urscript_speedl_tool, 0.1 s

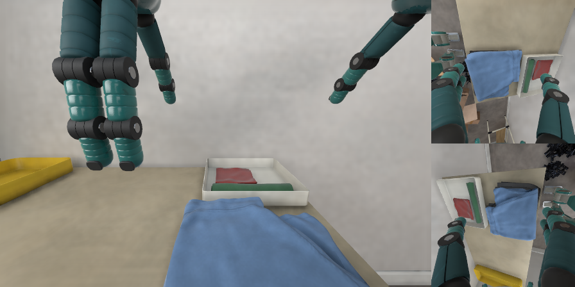R 187 7 173, -1 95 31, 0 31 -95, 126, tips 0 -75 146, 12 74 146, -12 74 146. L -71 7 173, 1 95 30, 1 -30 95, 126, tips 0 75 146, 12 -74 146, -12 -75 146. Base. Head 0 14. Camera 289, 0 25 97, 100 0 0

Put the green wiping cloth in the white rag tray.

speedl(in_tool([0.000, 0.000, 0.000, 0.00, 0.00, 0.00]), a=5) # right
rq_move(0) # right
set_thumb([0.000, 0.000, 0.000]) # right
set_index([0.000, 0.000, 0.000]) # right
set_middle([0.000, 0.000, 0.000]) # right
speedl(in_tool([0.000, 0.000, 0.000, 0.00, 0.00, 0.00]), a=5) # left
rq_move(0) # left
set_thumb([0.000, 0.000, 0.000]) # left
set_index([0.000, 0.000, 0.000]) # left
set_middle([0.000, 0.000, 0.000]) # left
set_base([-0.016, 0.000, 0.00])
set_head([0.00, 0.00])
